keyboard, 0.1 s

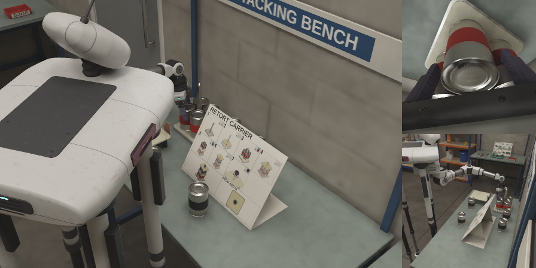R -65 1141 1698, 23 97 -3, 13 0 99, 95. Base. Camera 2040, 0 60 80, 100 0 0

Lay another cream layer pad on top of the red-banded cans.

> a3 r14
